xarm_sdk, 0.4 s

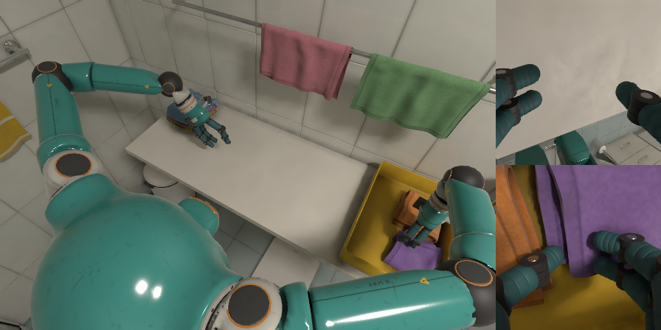R 516 -450 903, -15 2 -99, -98 9 15, 23, tips 0 -20 145, 12 20 146, -12 20 146. L 439 181 976, 15 -54 -83, 5 -83 55, 59, tips 0 39 145, 12 -38 147, -12 -37 147. Base. Camera -11 -280 1667, 48 37 -79, 58 -81 -2
right.set_servo_cartesian([515.6, -450.0, 903.0, 171.3, 0.4, -95.0])
right.set_gripper_position(155)
right.move_thumb(0.0, -20.4, 145.5)
right.move_index(11.5, 19.7, 146.1)
right.move_middle(-11.5, 19.7, 146.1)
left.set_servo_cartesian([439.0, 181.1, 976.3, 146.1, -5.7, 7.0])
left.set_gripper_position(400)
left.move_thumb(0.0, 38.9, 145.4)
left.move_index(11.5, -37.7, 146.5)
left.move_middle(-11.5, -37.4, 146.5)
base.move(0.0, 0.0, 0.0)

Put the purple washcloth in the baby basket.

right.set_servo_cartesian([515.2, -450.0, 901.1, 171.3, 0.4, -95.0])
right.set_gripper_position(130)
right.move_thumb(0.0, -17.9, 145.0)
right.move_index(11.5, 17.7, 146.1)
right.move_middle(-11.5, 17.2, 146.1)
left.set_gripper_position(405)
left.move_thumb(0.0, 38.7, 145.4)
left.move_index(11.5, -37.5, 146.6)
left.move_middle(-11.5, -37.8, 146.6)
base.move(-0.1, 0.1, 0.0)
